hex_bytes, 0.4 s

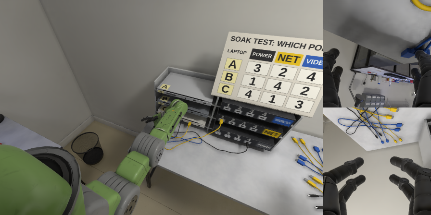R 665 393 120, 53 66 53, -71 0 70, 45, tips 18 -30 146, 18 31 146, -18 31 146, -18 -31 147. L -93 659 536, -71 70 -3, 18 14 -97, 126, tips 18 74 147, 18 -74 146, -18 -74 147, -18 74 146. Base. Head 25 41. Camera 1503, 0 66 75, 100 0 0

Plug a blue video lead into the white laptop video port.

8017FF7FB800800800A5480080080080080080080080080080080080083B80F8417F77F57FF000800800800800800800800800800800800800800800800800800
